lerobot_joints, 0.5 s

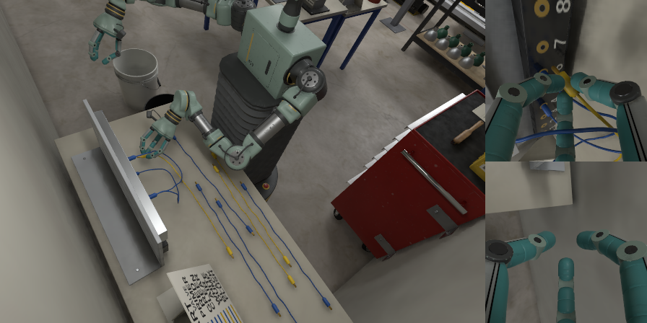R joints 80 53 -57 102 102 -94 104, 613 -274 292, 58 26 -77, 74 -56 37, 26, tips 0 -21 147, 18 11 147, -18 11 146. L joints 50 8 -66 101 45 -132 150, 598 38 97, 77 22 -60, -39 -58 -71, 10, tips 0 14 147, 9 -5 146, -12 -9 148. Torso joints 360. Base. Camera 794 625 1018, -45 -35 -83, -80 56 20
{"right_j1.pos": 79.5, "right_j2.pos": 53.4, "right_j3.pos": -56.6, "right_j4.pos": 102.5, "right_j5.pos": 102.1, "right_j6.pos": -94.1, "right_j7.pos": 103.9, "right_grip.pos": 18, "right_thumb_x.pos": 0.0, "right_thumb_y.pos": -21.1, "right_thumb_z.pos": 146.7, "right_index_x.pos": 18.1, "right_index_y.pos": 10.7, "right_index_z.pos": 146.6, "right_middle_x.pos": -18.4, "right_middle_y.pos": 10.7, "right_middle_z.pos": 146.5, "left_j1.pos": 50.5, "left_j2.pos": 8.3, "left_j3.pos": -65.7, "left_j4.pos": 101.2, "left_j5.pos": 45.1, "left_j6.pos": -132.0, "left_j7.pos": 150.2, "left_grip.pos": 7, "left_thumb_x.pos": 0.0, "left_thumb_y.pos": 14.2, "left_thumb_z.pos": 147.2, "left_index_x.pos": 8.8, "left_index_y.pos": -5.2, "left_index_z.pos": 145.9, "left_middle_x.pos": -12.3, "left_middle_y.pos": -8.9, "left_middle_z.pos": 147.5, "t1.pos": 360.3, "forward.pos": 0.0, "left.pos": 0.0, "turn_left.pos": 0.0}

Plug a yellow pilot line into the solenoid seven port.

{"right_j1.pos": 79.5, "right_j2.pos": 53.4, "right_j3.pos": -56.6, "right_j4.pos": 102.6, "right_j5.pos": 102.0, "right_j6.pos": -94.1, "right_j7.pos": 104.0, "right_grip.pos": 19, "right_thumb_x.pos": 0.0, "right_thumb_y.pos": -21.2, "right_thumb_z.pos": 146.7, "right_index_x.pos": 18.6, "right_index_y.pos": 10.6, "right_index_z.pos": 146.2, "right_middle_x.pos": -19.1, "right_middle_y.pos": 11.0, "right_middle_z.pos": 146.8, "left_j1.pos": 52.6, "left_j2.pos": 5.1, "left_j3.pos": -68.4, "left_j4.pos": 89.0, "left_j5.pos": 36.8, "left_j6.pos": -124.5, "left_j7.pos": 149.0, "left_grip.pos": 5, "left_thumb_x.pos": 0.0, "left_thumb_y.pos": 11.8, "left_thumb_z.pos": 146.1, "left_index_x.pos": 8.7, "left_index_y.pos": -5.1, "left_index_z.pos": 146.0, "left_middle_x.pos": -10.9, "left_middle_y.pos": -6.0, "left_middle_z.pos": 146.4, "t1.pos": 360.4, "forward.pos": 0.0, "left.pos": -0.2, "turn_left.pos": 0.0}
